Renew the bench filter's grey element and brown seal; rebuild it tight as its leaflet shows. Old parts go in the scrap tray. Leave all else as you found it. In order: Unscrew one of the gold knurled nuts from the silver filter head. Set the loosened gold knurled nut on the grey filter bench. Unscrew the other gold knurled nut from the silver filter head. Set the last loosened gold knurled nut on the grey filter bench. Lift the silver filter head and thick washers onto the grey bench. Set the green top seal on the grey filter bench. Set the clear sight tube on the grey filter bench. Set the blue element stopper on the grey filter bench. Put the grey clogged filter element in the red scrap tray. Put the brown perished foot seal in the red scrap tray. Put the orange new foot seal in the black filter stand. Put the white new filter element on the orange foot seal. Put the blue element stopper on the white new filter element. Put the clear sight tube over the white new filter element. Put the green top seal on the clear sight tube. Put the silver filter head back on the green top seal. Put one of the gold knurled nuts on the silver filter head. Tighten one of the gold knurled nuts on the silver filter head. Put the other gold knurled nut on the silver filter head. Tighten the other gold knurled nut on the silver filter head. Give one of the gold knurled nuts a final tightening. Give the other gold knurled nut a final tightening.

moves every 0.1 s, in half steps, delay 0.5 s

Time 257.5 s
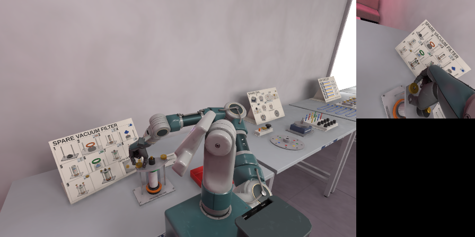C521 R457619421500600500409500541018t515524624i515570626m507544575r490540566l479539560e558571439

Rt499500500i500497500
Rt502520493i503477493m500500498r500500499l500500499
Rt505539481i507459481m500500497r500500497l500500497
Rt508550468i511449468m500500497
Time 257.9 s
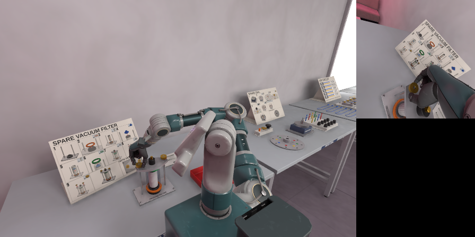C521 R457619421500600500409500541014t515529624i515572626m507544575r490540566l479539560e558571439

Ri510451469m500500497r500500497
Rt508549468i510450469m500500497r500500497l501501498
Rt508547469m500500497l501501498
R496498499500502500500t508546470i511447468m500500497r500500497l501501498
R494498500500510500500m500500497r500500497l500500498e496488493
R493498498500520500500
R495498497500530500500m500500497r500501497l500500498
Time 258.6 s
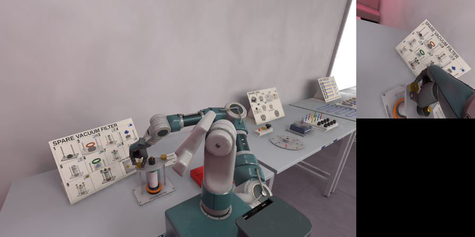C521 R458619421500600500409500541008t515534623i515570624m507544571r490540563l479539557e558571439

R496498499500536500500
R494498500500538500500m500500497l500501498
R496498499502540499500
R496498501502540499500t515546470i510448469m500501498r500501499e472468475
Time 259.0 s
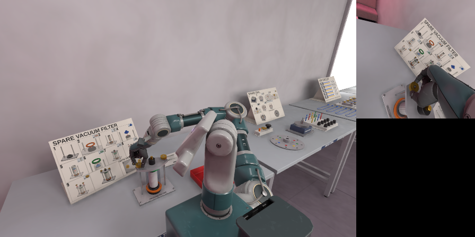C521 R458619421500600500411500545008t514534623i515571624m507544567r490540559l479540554e558570438

R496498501502538499500
R497498503500530500500
R499496502500522500500t521545470r499501499l500501499
R499496502502518499500
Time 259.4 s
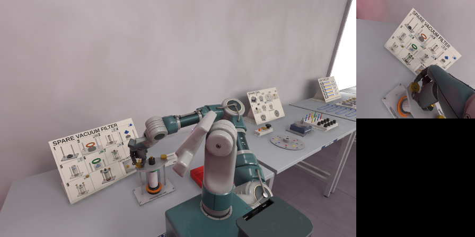C521 R457619420500600499424500565008t508534622i516570624m507544564r490541557l479541552e554566435

R495498497502514499500t521546470i510449471
R493498496500514500500
R495498497500516500500
R493498498500524500500t520546468i510450471r500501500
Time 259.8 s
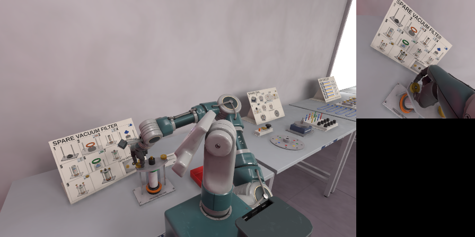C521 R457619421500600499441500581007t505535622i517569624m507545562r490542556l478541551e549561431

R493498496500532500500
R488496493500528500500t514544471i510452472
R485496492500518500500
R479496483499512502500t512527481i509458473
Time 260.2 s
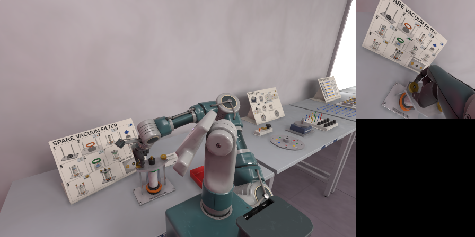C521 R457619421500600500450500586007t507535622i516569624m507545562r490542556l478542551e547559430

R487496477501510502500t510520486i509460474
R495496476500510500500e490490486
R502498479500508500500i509459473
Rt511519486i509458471
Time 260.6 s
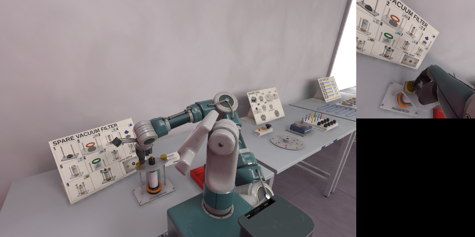C521 R459619423500600500468500595000t511557613i516559622m507545562r490543556l478542551e543557427

R498500480i509457471
hold
R501498496500500500500t510516489i508460475m500499499r500501499l500500499
Rt508510494i506466482m500500498r500501498l500501498
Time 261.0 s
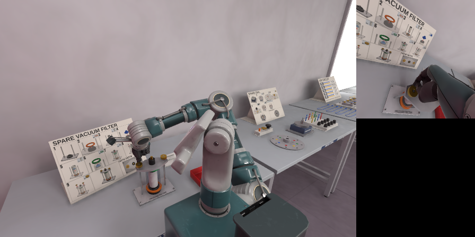C521 R456619423500600500476500597000t510560612i517559622m507547562r490543556l478542551e540555425

Rt507504497i505474488m500501498
Rt506499500i502481493r500501498l500501498
R501500487t506493503i503489497m500501498r500501498
R501500487t505486506i502497501m500500498l500501499
Rt504480508i499504503m500499498l500500501
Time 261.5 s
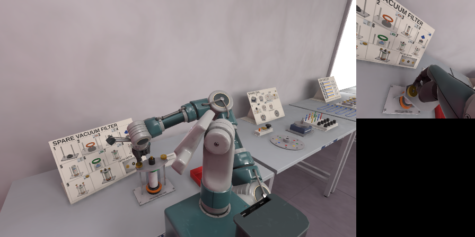C521 R456619423499600501478499598000t510560612i517558622m507547562r490543556l478542550e540555424

R497498490t502482507i498501501m500498500r499500501
R496490495t502477508i498506500m500498504r500499501l501499503
R496482501t501470508i499514500m500497510r500499507l502496507
R497476505t500471505i498518500r500497509l501496507
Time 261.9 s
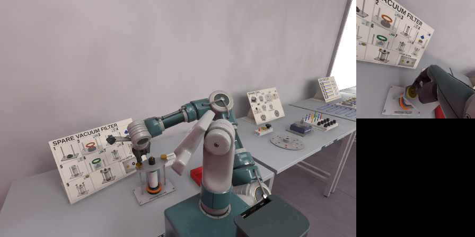C521 R456619424499600501478499598000t510556614i518557624m507548561r490544553l477543548e540555424

R499476502t501481502m500498508
R499486498m500500506r500499503l500499503
Rt501497501i499501499r500500502
Rr500500502l501500502
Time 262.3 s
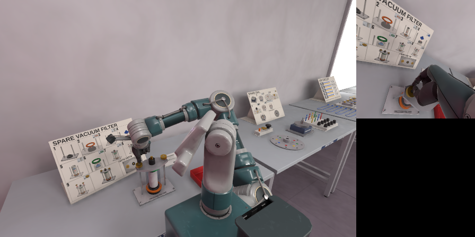C521 R456617423499600501478499597000t514543619i517561626m507546561r490543554l477543549e540555424

hold
Rr500500502l501500502
Rr500500502
R501504489
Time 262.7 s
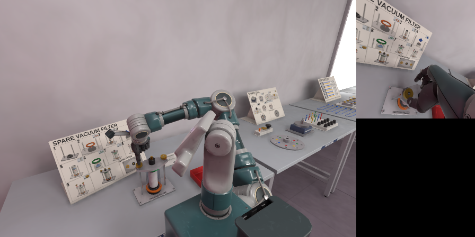C521 R456613424500600501478499597030t515516624i515579626m507543572r490541562l478539556e541554424

R505512480
R504518478
R504522484499500498500
R502522491
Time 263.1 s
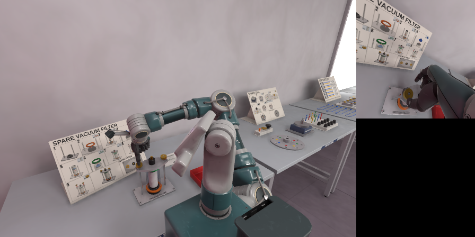C521 R456613424500600501478499597031t515515625i515578625m507544574r490541565l479539559e541554424

R498518494
R499512496
hold
hold
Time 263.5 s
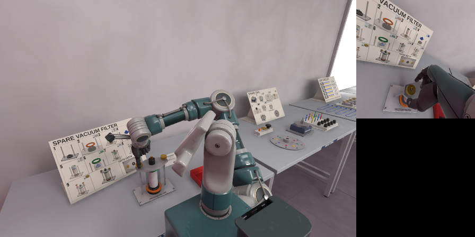C521 R457616421500600501478499597031t515515625i515578625m507544574r490541566l479539559e540554423

R499500498
hold
hold
R499500496t500502500i500499500
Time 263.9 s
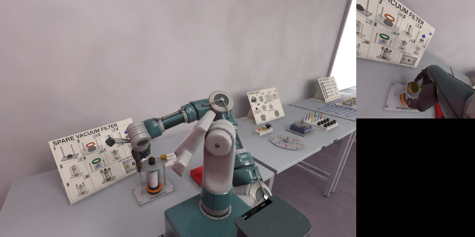C521 R457619421500600500478500597031t515515625i515578625m507544574r490541566l479539559e539555424

R499500496499500502500t500506500i500495500
hold
R499500496500500500500t500505500i500495500
R499500496t500505500i500495500
Rt500505500i500495500
Rt500505500i500498500
Rt500506500i501500500
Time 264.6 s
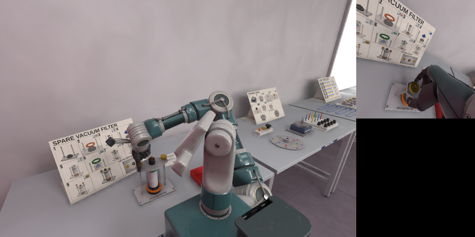C521 R457619421499600500478500597027t515518625i515575625m507544574r490541566l479539559e539555424

Rt500506500
Rt500506500
Rt500505500
Rt500506500
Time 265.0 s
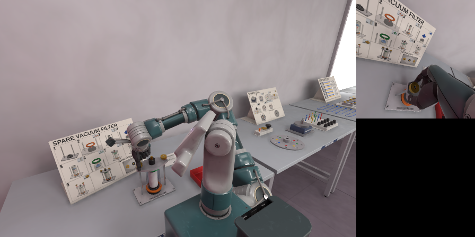C521 R456619421500600500478500597019t515524625i515571626m507543574r490541566l479539559e539556424

Rt502520493i502479494m500500499r500500499l500500499
Rt505539480i506460482m500500497r500500497l500500498
Rt508550465i509448468l501500497
Rt508550466i510450469m500500497r500500497
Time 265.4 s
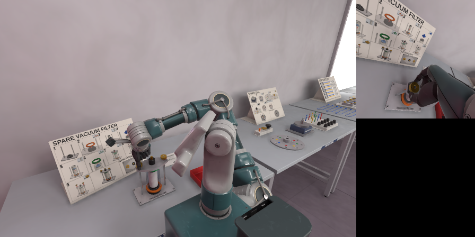C521 R457619420500600500478500597013t515530625i516572626m507544574r490541566l479539559e539556424

Ri510450470m500500497r500500497l501501497
Rt507547468i510448469m500500497
R497496503500502500500t507546469m500500497r500500497l500500498
R497496503500508500500m500500497r500500497l500500498
R497496503501516502500e488490487
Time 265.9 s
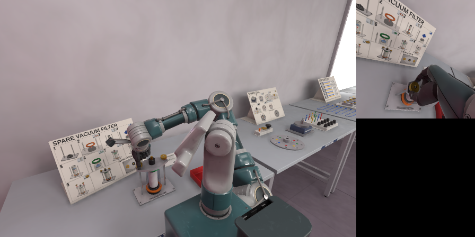C521 R457620420500600500478500597008t516534624i515571625m507544571r490541563l479539557e539556424

R497496503502522501500m500500497r500501497l500501498
R499496502502528499500
R499496502500532500500
R499496504500534500500m500501498r500501499l500501499
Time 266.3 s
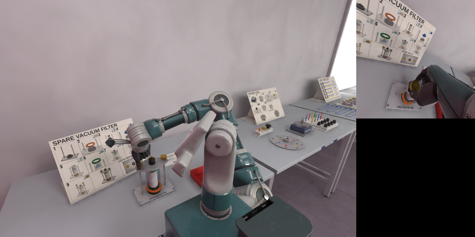C521 R457620420500600499478501598007t515536623i515572624m507544568r490541560l479540554e539556424

R499496504502534499500
R501496504502534499500
R501496504502526499500t516546469i508447470r499501499
R503496503500518500500
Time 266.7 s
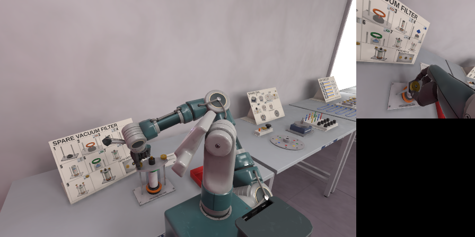C521 R456620420500600499495501600007t512536623i516572624m507544564r490541557l479540552e535554422

R505496505500514500500
R504496505500512500500t520545469i508448470
R503496503502512499500
R505496503500514500500
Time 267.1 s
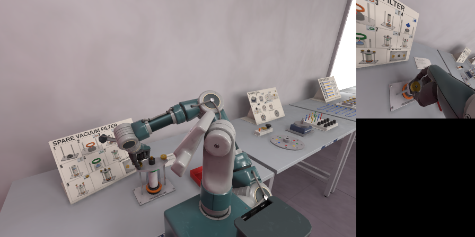C521 R455620420499600500518500598006t506537622i517572624m507545563r490542556l478541551e530554418

R505496503500514500500t522546468i508448471
R502500499500498500500
hold
R504498499
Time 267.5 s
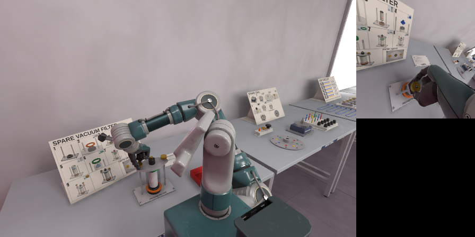C521 R455620420499600500526500597006t506537622i518571624m507545563r490543556l478541551e527554417

Rt523546467
hold
Rt520540476i505453477
Rt508517494i500481495
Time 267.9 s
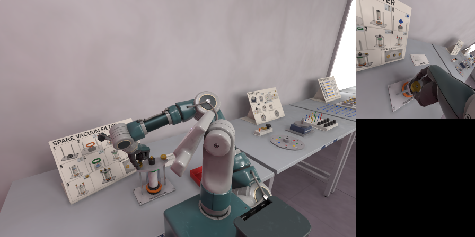C521 R455620420499600500528500596006t506537622i518572624m507545563r490543556l478541551e526554417

Rt499500500i499500500
Rt500499500i500502500
Rt501500500i500503500
Rt501499499i500502500
Rt502495500i500505501m500500501r500500501l500500501
Rt506482501i498514501m500499505r500500503l500500503
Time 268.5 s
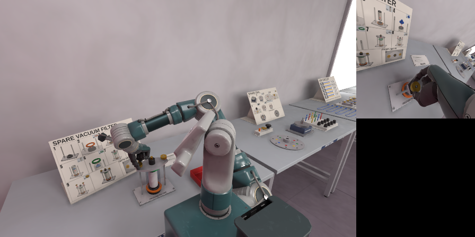C521 R455620420499600500527500596007t506535623i518571624m507545563r490543556l478541551e527554417

Rt508474501i498518501m500498507r500499503l500499503
Rt506479501m500498508r500498506l501498505
Rt504489501i499505500m499500506r500499504l501499503
Ri499499500m499501504r500500504l500500503
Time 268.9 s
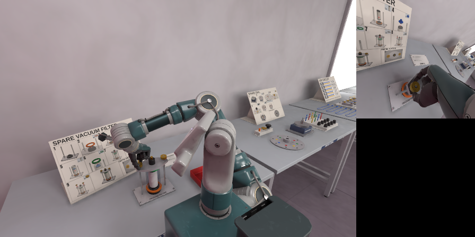C521 R456620420499600500528500596011t506533623i518575624m507545563r490543556l478541551e527554417

R499498498t501500500i499496500m500501503r500500502l500500502
R499486498i499496500r500500502
R499470496i499496500r500500502l501500501
R501452489502492499500i500496500r500500502l501500501
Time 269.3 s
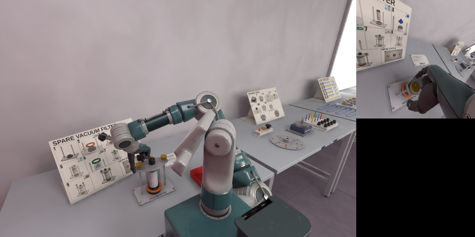C521 R456620420499600500528500596043t513509624i516593625m507542571r490541561l478540555e527554417

R501444481502482499500
R501448473500472500500r500499501
R499456467500468500500l500499501
R499462467500466500500e523486493
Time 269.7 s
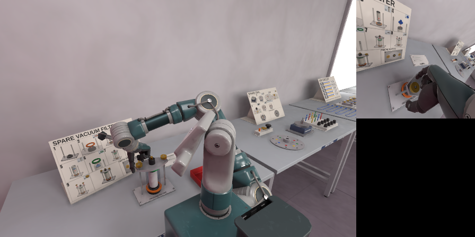C521 R455618420499600500528500596043t515508624i515589625m506543574r490541564l478540558e527554417

R499466467500468500500
R500472471500474500500
R499478475500478500500
R499484484500484500500
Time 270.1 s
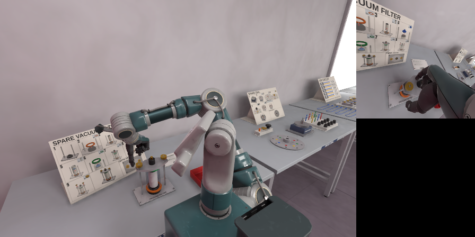C521 R455607416500600500514500599041t515508624i515586625m507543574r490541566l479540559e530550415

R499488488500490500500
R500494492500494500500
hold
hold
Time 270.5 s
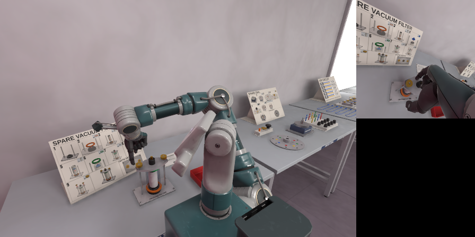C521 R455601410500600500492500600041t515509624i515586625m507543574r490540566l478539560e535548414

R499498498
hold
hold
hold
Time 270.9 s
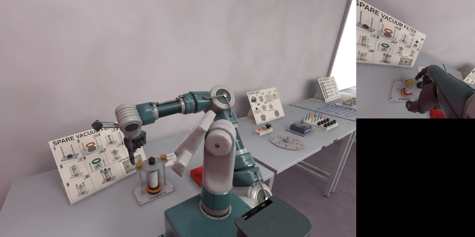C521 R455599408500600500485500599041t515509624i515586625m507543574r490540566l478539560e536548414

hold
hold
hold
hold
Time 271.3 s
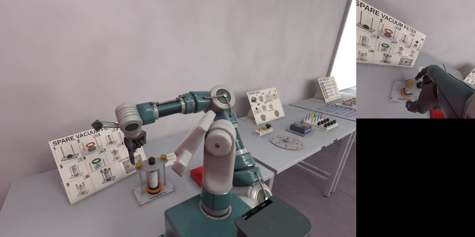C521 R455598408500600500485500599041t515509624i515586625m507543574r490540566l478539560e536548414

hold
hold
hold
hold
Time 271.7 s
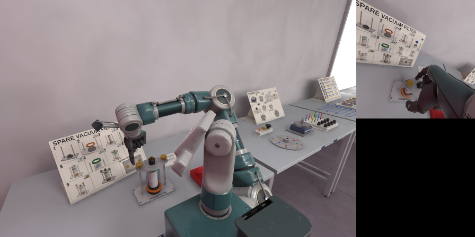C521 R455598408500600500485500599041t515509624i515586625m507543574r490540566l478539560e536548414

done
